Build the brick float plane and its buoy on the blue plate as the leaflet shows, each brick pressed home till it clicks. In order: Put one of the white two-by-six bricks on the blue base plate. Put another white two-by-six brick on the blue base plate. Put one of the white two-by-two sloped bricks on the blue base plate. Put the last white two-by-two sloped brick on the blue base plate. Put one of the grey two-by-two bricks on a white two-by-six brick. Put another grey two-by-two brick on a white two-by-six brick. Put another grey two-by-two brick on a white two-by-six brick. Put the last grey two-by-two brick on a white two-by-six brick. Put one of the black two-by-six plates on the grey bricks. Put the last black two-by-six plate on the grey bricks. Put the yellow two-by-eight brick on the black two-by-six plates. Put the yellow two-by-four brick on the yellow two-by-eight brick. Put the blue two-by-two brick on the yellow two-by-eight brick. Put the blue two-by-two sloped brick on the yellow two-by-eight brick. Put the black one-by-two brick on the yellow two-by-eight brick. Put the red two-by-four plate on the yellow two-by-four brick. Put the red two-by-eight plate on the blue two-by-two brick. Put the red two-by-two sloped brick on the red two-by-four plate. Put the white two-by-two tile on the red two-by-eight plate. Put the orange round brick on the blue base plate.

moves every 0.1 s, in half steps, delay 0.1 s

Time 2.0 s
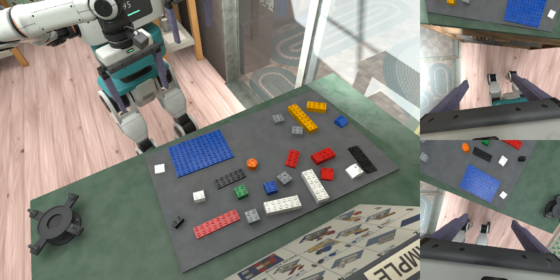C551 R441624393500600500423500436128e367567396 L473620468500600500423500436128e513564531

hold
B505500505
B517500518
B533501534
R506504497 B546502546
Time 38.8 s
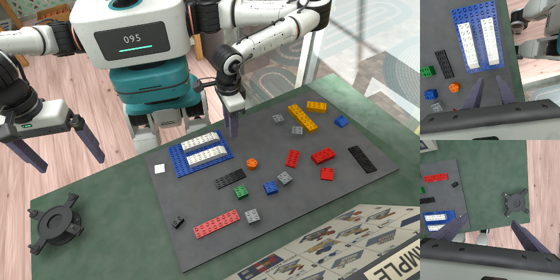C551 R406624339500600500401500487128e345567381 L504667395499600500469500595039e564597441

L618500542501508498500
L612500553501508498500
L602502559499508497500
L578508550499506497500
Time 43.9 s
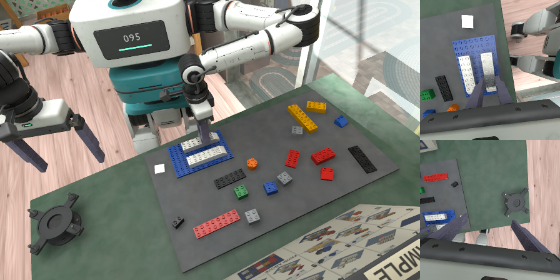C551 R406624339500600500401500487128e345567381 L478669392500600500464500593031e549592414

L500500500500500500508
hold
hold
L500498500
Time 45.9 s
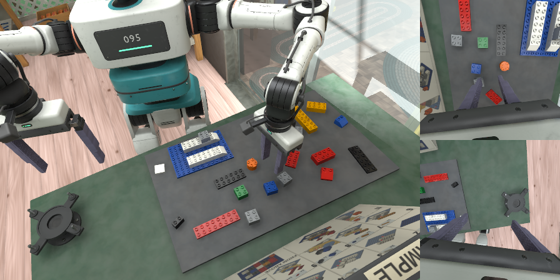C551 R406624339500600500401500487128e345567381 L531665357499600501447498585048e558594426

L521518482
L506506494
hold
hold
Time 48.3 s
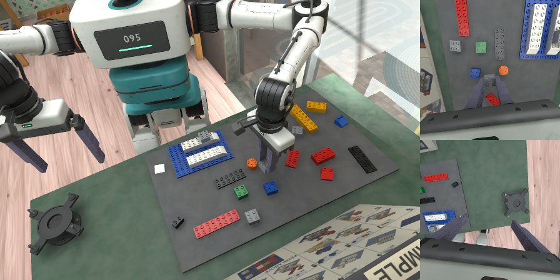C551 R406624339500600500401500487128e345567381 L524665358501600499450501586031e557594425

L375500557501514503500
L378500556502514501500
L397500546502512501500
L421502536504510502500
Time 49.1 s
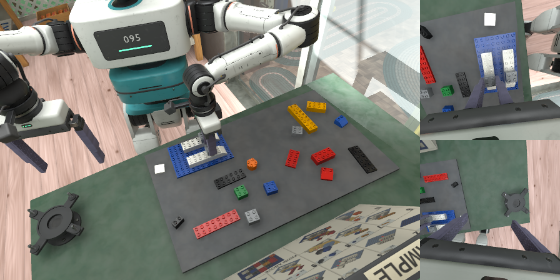C551 R406624339500600500401500487128e345567381 L484667377500600500465500593031e549592413

hold
hold
L501508498
L501512498500498500500
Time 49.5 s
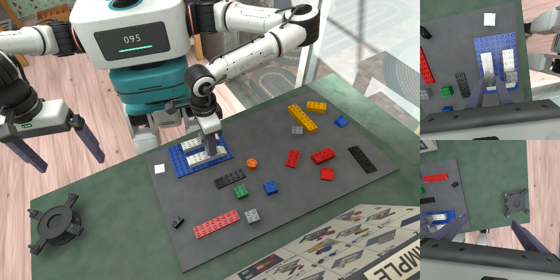C551 R406624339500600500401500487128e345567382 L484667377500600500465500594031e549592414

L500510500
hold
hold
L498516499
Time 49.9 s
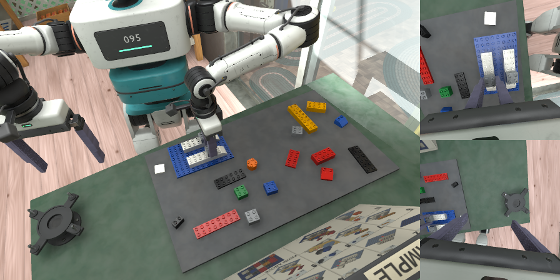C551 R406624339500600500401500487128e345567381 L484668377500600500464500593031e549592413

L498526499
L498522499
hold
L500522500
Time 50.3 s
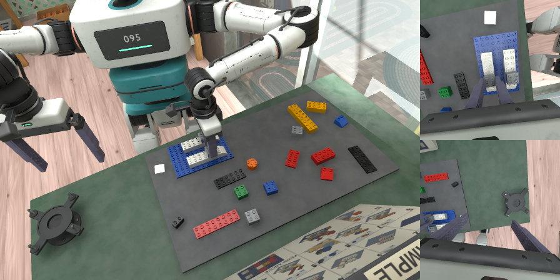C551 R406623339500600500401500487128e345567381 L484669377500600500464500593031e549593413

hold
hold
L498512499
L498502499500500500510
L498500499500500500508
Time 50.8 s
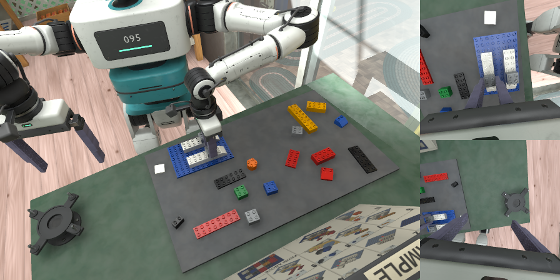C551 R406624339500600500401500487128e345567381 L484669377500600500464500593031e549593413

hold
hold
L500498500
L500480500
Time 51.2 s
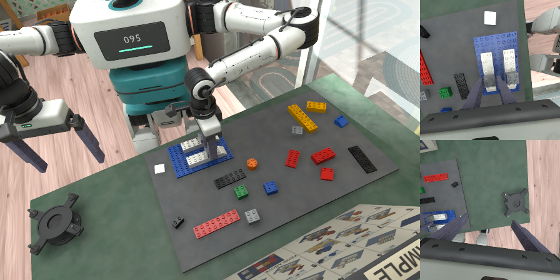C551 R406624339500600500401500487128e345567382 L483669377500600500464500593039e549593413

L501462498
L505460496
L508470486
L523484458
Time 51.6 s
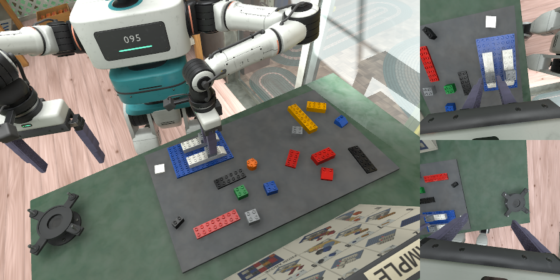C551 R406624339500600500401500487128e345567382 L484662376500600500464500593039e549591414

L538496427500502500509e493498492
L550502405500504500500e486500483
L558500391500504500500e480504475
L561502385500504500500e469506465
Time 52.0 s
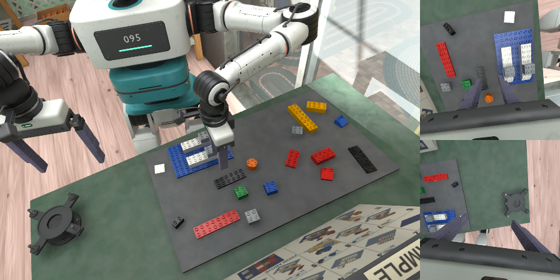C551 R406624339500600500401500487128e345567381 L493661359500600501466499594048e547590412

L560504383498504499500
L561520385496504498500
L557532392496504498500
L544538417
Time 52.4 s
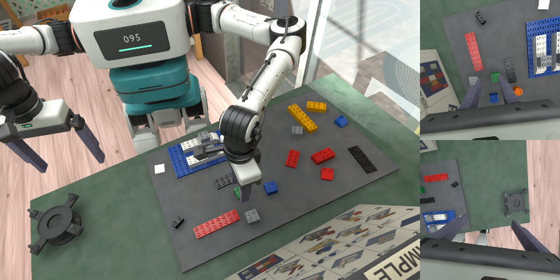C551 R406624339500600500401500487128e345567381 L506663334499600501468499595048e539593403

L529532443
L514520471
hold
hold
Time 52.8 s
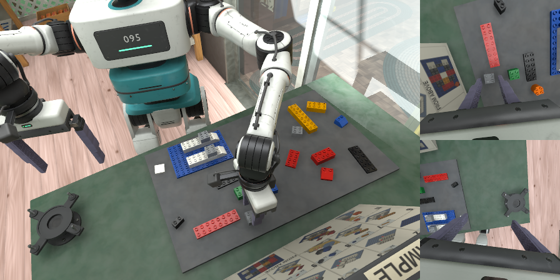C551 R406624339500600500401500487128e345567381 L511669324500600501469499595048e530598396

hold
L501516498
L501532498
L500532500
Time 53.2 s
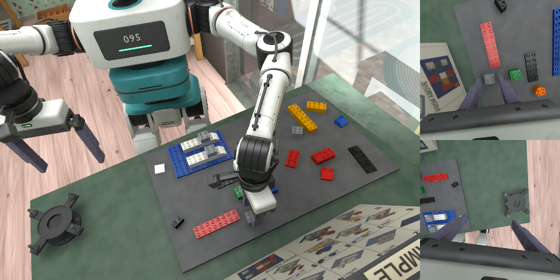C551 R406624339500600500401500487128e345567381 L511671324500600500469500595048e530598396

L500520500e498502499
L500512500
L498504499500500500460
L500502500500500500460
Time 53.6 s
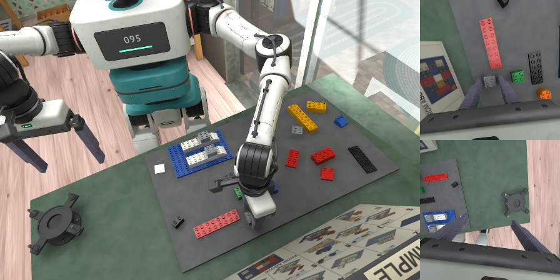C551 R406624339500600500401500487128e345567382 L511675324500600500469500595048e530600396

L500500500500500500460
L500500500500500500463
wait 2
L499498502
L493482508
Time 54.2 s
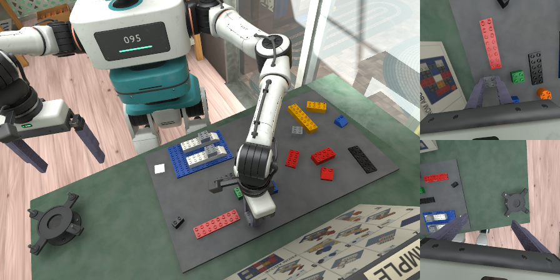C551 R406624339500600500401500487128e345567382 L511675324500600500469500595031e530600396

L486464517
L463454541500498500500
L439454565
L426470580502498501500
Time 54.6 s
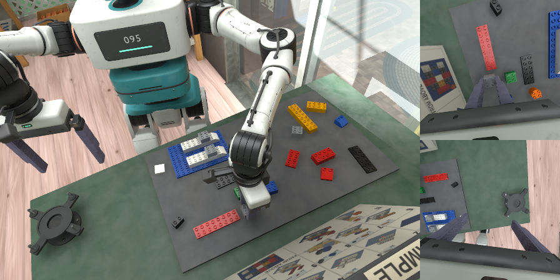C551 R406624339500600500401500487128e345567381 L509670327501600500469501595031e534596399

L421490589e526482523
L418500590502496501500e516484516
L417500591e509488509
L416500593504498502500
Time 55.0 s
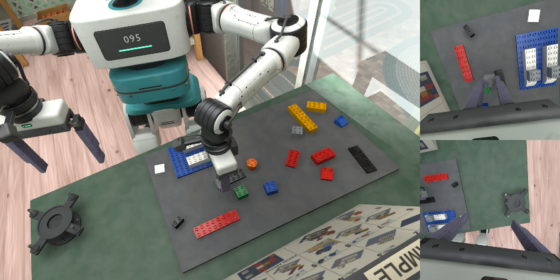C551 R406624339500600500401500487128e345567381 L490665347501600499467502594031e539592404

L418500590504498502500
L428502577
L441504561502498501500
L463508539
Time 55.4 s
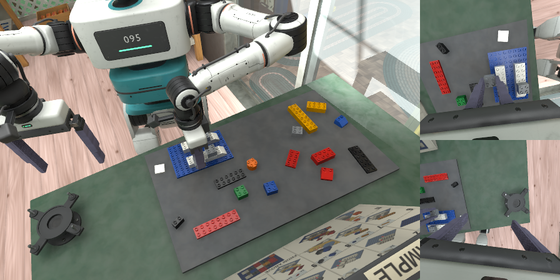C551 R406624339500600500401500487128e345567381 L474665366501600499465501594031e538591403

L483514518
hold
hold
hold
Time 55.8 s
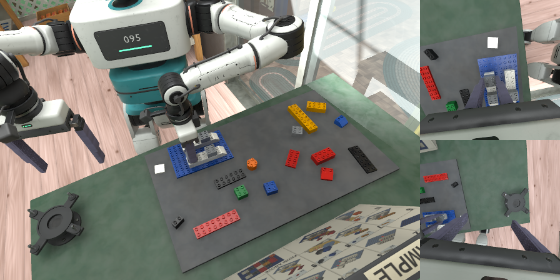C551 R406624339500600500401500487128e345567381 L469667371500600500465500594031e537592402

L498508499
L496514498500498500500
L498510499
hold
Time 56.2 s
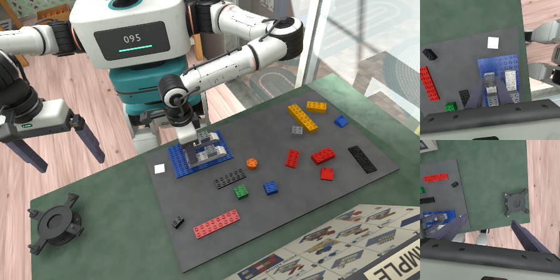C551 R406624339500600500401500487128e345567381 L468668371500600500464500593031e536592401

hold
L500516500e500498500
L500526500
L500524500
hold
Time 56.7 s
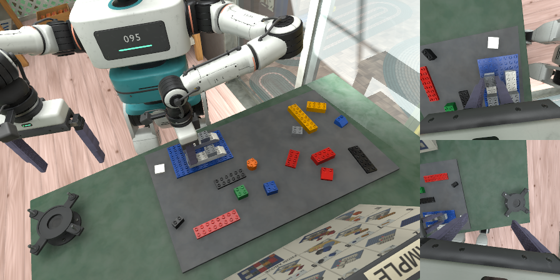C551 R406623339500600500401500487128e345567381 L468669371500600500464500593031e536592401

hold
L500512500
L500504500500500500510
L500502500500500500508
hold
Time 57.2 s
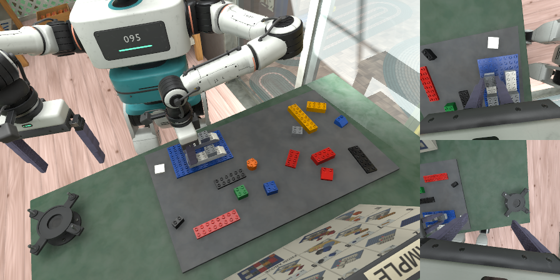C551 R406624339500600500401500487128e345567381 L468669371500600500464500593031e536592401

hold
hold
hold
L500496500
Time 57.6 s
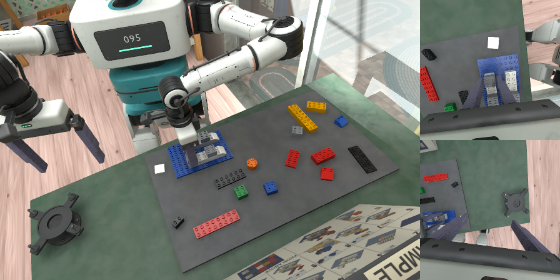C551 R406624339500600500401500487128e345567381 L468669371500600500464500593039e536592401

L500480500
L503464499
L510466503500502500500
L526476507500506500500
